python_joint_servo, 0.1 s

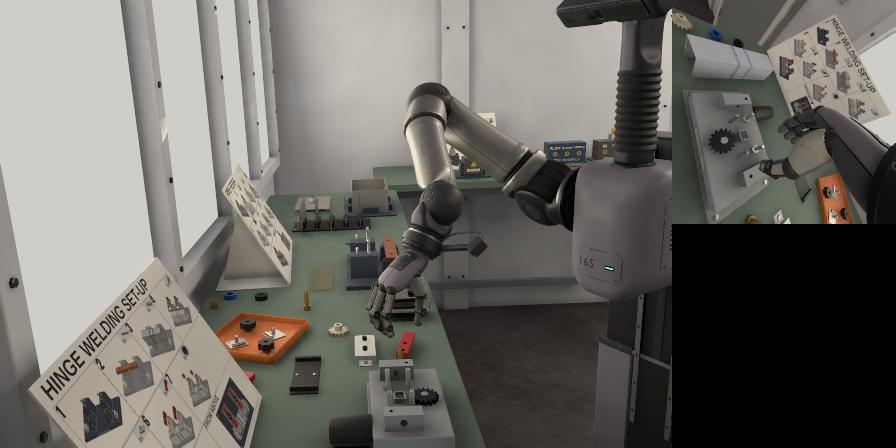R joints 144 40 37 128 -105 -48 87, 460 -93 1001, -2 2 -100, 100 2 -2, 44, tips 12 11 105, 18 67 106, 3 67 105, -10 68 102. Torso joints 773. Base. Camera 976 648 1403, -46 -85 -25, -87 49 -5
arm.servo_j([2.515, 0.699, 0.648, 2.235, -1.836, -0.841, 1.513])
arm.gripper.move(0.044)
arm.move_thumb(0.012, 0.011, 0.105)
arm.move_index(0.018, 0.067, 0.106)
arm.move_middle(0.003, 0.067, 0.105)
arm.move_ring(-0.010, 0.068, 0.102)
torso.move(0.773)
base.move(0.000, 0.000, 0.000)

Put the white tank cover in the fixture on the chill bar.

arm.servo_j([2.507, 0.687, 0.655, 2.225, -1.838, -0.835, 1.507])
arm.gripper.move(0.047)
arm.move_thumb(0.012, 0.007, 0.105)
arm.move_index(0.018, 0.071, 0.106)
arm.move_middle(0.003, 0.071, 0.105)
arm.move_ring(-0.010, 0.072, 0.102)
